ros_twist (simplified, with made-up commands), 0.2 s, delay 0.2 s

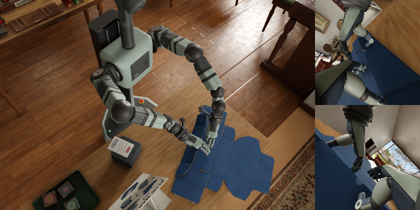R 620 -102 824, 34 9 -94, 91 22 35, 65, tips 13 11 90, 18 89 104, 4 89 105, -10 90 102. L 614 -8 798, -2 5 -100, -47 88 6, 81, tips 12 10 103, 18 -89 104, 4 -89 106, -11 -90 102. Base. Camera 770 -635 2017, -34 42 -84, 76 65 1

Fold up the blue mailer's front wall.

right_twist: {linear: {x: 0.010, y: 0.001, z: -0.018}, angular: {x: -0.01, y: 0.01, z: 0.00}}
right_gripper: {position: 0.065}
right_thumb: {thumb_x: 0.000, thumb_y: 0.000, thumb_z: 0.000}
right_index: {index_x: 0.000, index_y: 0.000, index_z: 0.000}
right_middle: {middle_x: 0.000, middle_y: 0.000, middle_z: 0.000}
right_ring: {ring_x: 0.000, ring_y: 0.000, ring_z: 0.000}
left_twist: {linear: {x: 0.000, y: 0.000, z: 0.000}, angular: {x: 0.00, y: 0.00, z: 0.00}}
left_gripper: {position: 0.081}
left_thumb: {thumb_x: 0.000, thumb_y: 0.000, thumb_z: 0.000}
left_index: {index_x: 0.000, index_y: 0.000, index_z: 0.000}
left_middle: {middle_x: 0.000, middle_y: 0.000, middle_z: 0.000}
left_ring: {ring_x: 0.000, ring_y: 0.000, ring_z: 0.000}
cmd_vel: {linear: {x: 0.000, y: 0.000}, angular: {z: 0.00}}
